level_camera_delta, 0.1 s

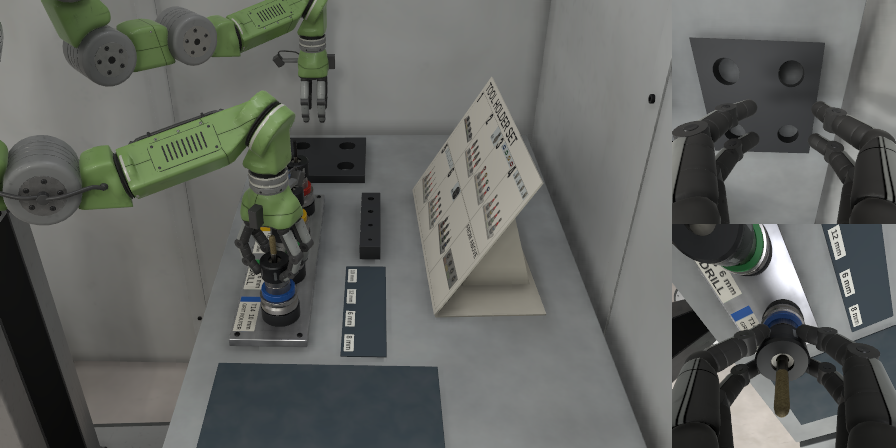R -115 690 921, 0 100 0, 89 0 -45, 24, tips 20 -20 145, 18 19 145, -18 24 146, -18 -27 146. L -68 693 1525, -1 100 0, 4 0 100, 51, tips 18 34 147, 18 -34 147, -18 -34 147, -18 34 146. Base. Camera 812, -1 55 83, 100 3 0

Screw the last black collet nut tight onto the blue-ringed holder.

R499498499499499501501t500499500i500501500m500501500r500499500 L500500500500500500501t500500500i500500500m500500500r500500500 B500500500
